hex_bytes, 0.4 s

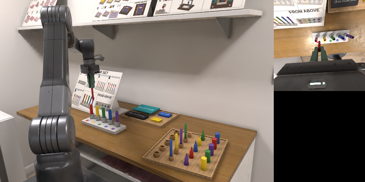R -270 303 1236, 0 100 -1, 78 0 -62, 9. Base. Camera 529, -1 27 96, 100 4 0

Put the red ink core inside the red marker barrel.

7C57138D4800800800F03800800800
